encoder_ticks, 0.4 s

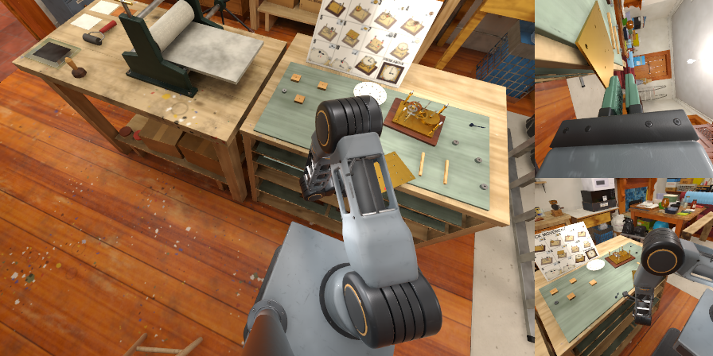R joints -34 65 117 -90 90 -87, 432 21 47, 56 -83 0, 0 0 100, 9. Torso joints 522. Base. Camera -3 191 729, 40 17 -90, 39 -92 0
1667,2790,3383,1019,3070,1054,9,522,0,0,2048

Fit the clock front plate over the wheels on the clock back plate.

1666,2841,3346,1020,3070,1069,9,522,0,0,2048
